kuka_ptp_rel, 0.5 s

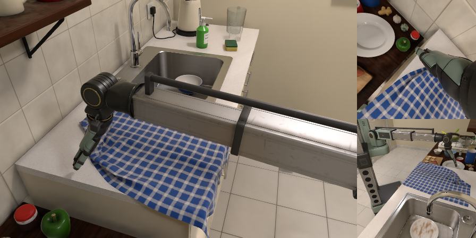R joints 49 93 210 210 2 -81 -13, 601 -620 984, -35 25 -90, 73 -54 -43, 30, tips 56 104 74, 27 143 96, 4 153 102, -18 145 97. Torso joints 669. Camera 680 -18 1564, -36 -72 -60, -89 45 0

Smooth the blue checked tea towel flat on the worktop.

PTP_REL {A1 1.90, A2 -1.16, A3 -8.9, A4 -8.8, A5 -0.30, A6 -1.47, A7 -5.83}
GRIP(29.8)
